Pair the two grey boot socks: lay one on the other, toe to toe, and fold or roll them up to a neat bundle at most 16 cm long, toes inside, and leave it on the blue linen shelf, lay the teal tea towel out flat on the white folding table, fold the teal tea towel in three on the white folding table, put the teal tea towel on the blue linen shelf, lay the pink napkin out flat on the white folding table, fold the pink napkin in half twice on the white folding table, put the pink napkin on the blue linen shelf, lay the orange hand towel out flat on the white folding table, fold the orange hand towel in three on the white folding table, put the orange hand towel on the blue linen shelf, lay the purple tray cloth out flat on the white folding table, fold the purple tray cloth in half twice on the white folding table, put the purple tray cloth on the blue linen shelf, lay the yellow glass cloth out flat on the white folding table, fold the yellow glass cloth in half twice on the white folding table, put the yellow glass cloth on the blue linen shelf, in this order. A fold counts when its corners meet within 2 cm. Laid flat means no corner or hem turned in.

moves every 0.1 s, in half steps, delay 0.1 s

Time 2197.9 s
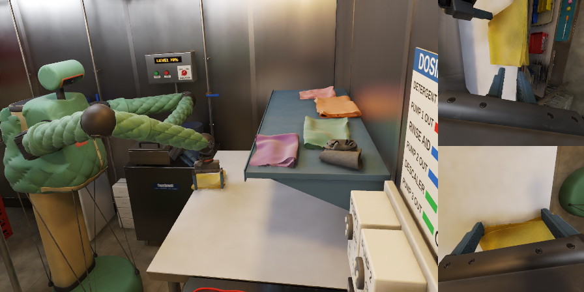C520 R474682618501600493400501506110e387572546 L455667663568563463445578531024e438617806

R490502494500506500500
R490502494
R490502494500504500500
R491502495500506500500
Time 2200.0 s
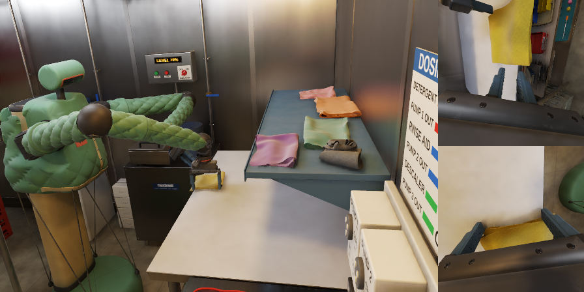C520 R472680616500600493401501513110e384570544 L455667663568563463445578531024e438617806

R494474492501500496500
R491472498499498492493
R487468502499496486500
R483468504500494482486
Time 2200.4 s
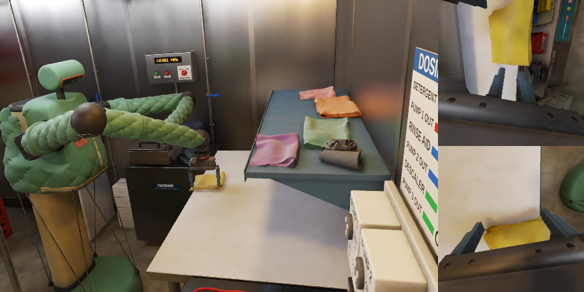C520 R471675614503600494401504512110e381568541 L455667663568563463445578531024e437617806

R478468505500492476500
R474470506498492472494e473474485
R469472508499492470500
R471476507499492470495
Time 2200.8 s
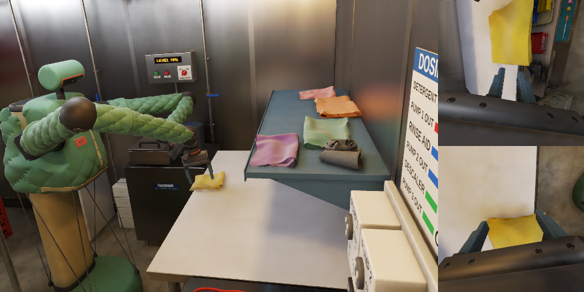C520 R467669615521598494402521507090e374561537 L455667663568563463445578531024e437617806

R471484507499494473500
R471488507501494474497
R471496507500494476500
R471502507500494476496e488528474
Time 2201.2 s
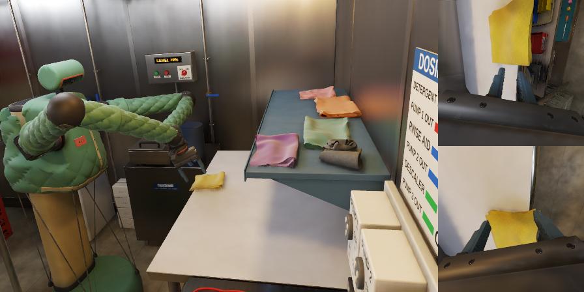C520 R461665617541591495409541502082e367557532 L455667663568563463445578531024e437617806

R471504509501494474500
R468506512502496473497
R466506515502496473500
R466506518502496473497
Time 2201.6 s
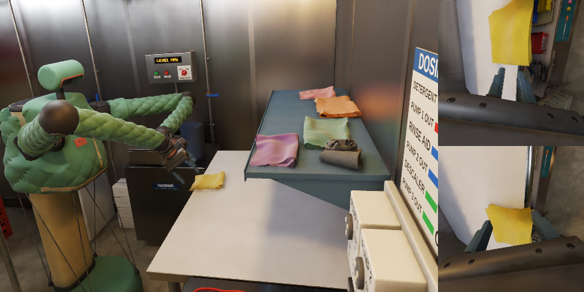C520 R455666619558581497419558498075e363563526 L455667663568563463445578531024e437617806

R470506519502496476500
R473506519504496477500
R476506516503496479500e506544487
R478506513501496483500
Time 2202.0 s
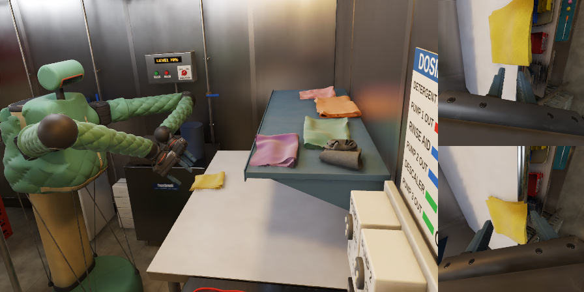C520 R448668623572569501431572497072e362573521 L455667663568563463445578531024e437617806

R484502510500498487500
R489502507502500491503
R495498503
hold
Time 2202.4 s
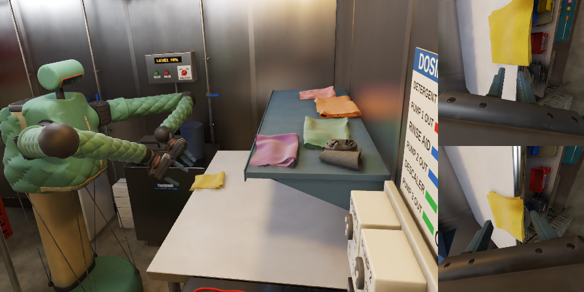C520 R445669626579562503438579497072e363579519 L455667662568563463445578531024e437617806

R497498500500500500495
hold
hold
hold
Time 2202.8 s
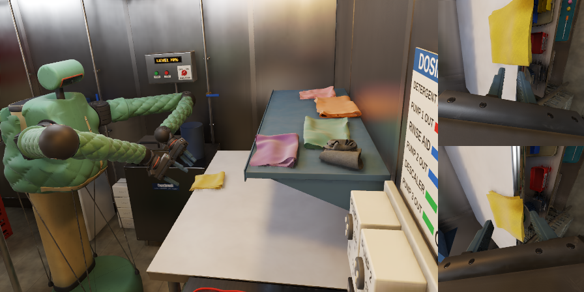C520 R445669626579561503439579498070e363579519 L455667662568563463445578531024e437617806

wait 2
R500498500 L497500500498500499507
R503502500500500500504 L497502497498500499524
R506504502 L498506496
R509506505500498500507 L499510492500500500534
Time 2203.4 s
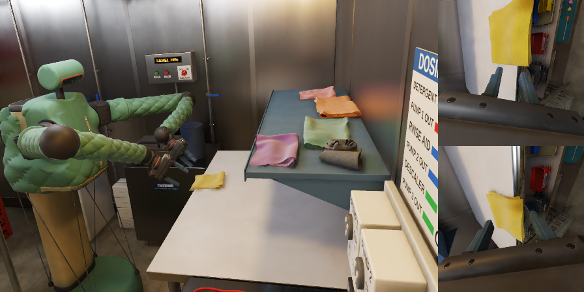C520 R446670626579562503439579498070e363579519 L455668662568562462445578530043e437617806

R510508506 L501512493498500499500
R512508505500500500503 L501514493498500499514
R510508503 L502516494
R510508501500500500506 L502516494500498497508
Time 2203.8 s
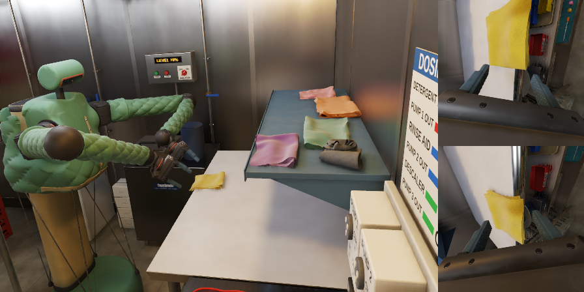C520 R449672627579562503438579497080e365581520 L456671661568562462446579530080e438620805

R508510499e513508509 L502516494
R507514501500500500509 L500518494500500500508
R504516501 L501520496
R503516500498500499507 L503522497500500500506
